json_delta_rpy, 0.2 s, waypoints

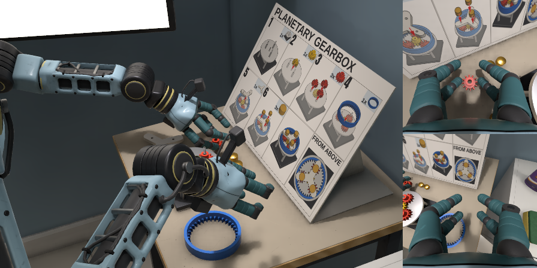R 461 -193 146, 73 16 -67, 21 -98 0, 26, tips 19 -21 131, 19 21 131, -19 21 131, -19 -21 131. L 557 109 36, 65 -40 -64, -52 -85 0, 30, tips 19 23 131, 19 -23 131, -19 -23 131, -19 23 132. Base. Camera 116 -762 763, 33 73 -59, 89 -46 -7

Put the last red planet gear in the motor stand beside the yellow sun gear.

{"right": {"position": {"x": 0.1, "y": 0.3, "z": 0.0}, "rotation": {"roll": 0.1, "pitch": 0.0, "yaw": 0.1}, "thumb": {"thumb_x": 0.0, "thumb_y": 0.5, "thumb_z": 0.0}, "index": {"index_x": 0.0, "index_y": -0.4, "index_z": -0.1}, "middle": {"middle_x": 0.0, "middle_y": -0.3, "middle_z": -0.3}, "ring": {"ring_x": 0.0, "ring_y": 0.3, "ring_z": 0.0}}, "left": {"position": {"x": -0.1, "y": 0.0, "z": 0.0}, "rotation": {"roll": 0.0, "pitch": 0.0, "yaw": 0.2}, "grip": 0.18, "thumb": {"thumb_x": 0.0, "thumb_y": -5.0, "thumb_z": 0.0}, "index": {"index_x": 0.0, "index_y": 6.0, "index_z": 0.0}, "middle": {"middle_x": 0.0, "middle_y": 5.0, "middle_z": 0.0}, "ring": {"ring_x": 0.0, "ring_y": -6.0, "ring_z": 0.0}}, "base": {"forward": -0.1, "left": 0.2, "turn_left": 0.0}}
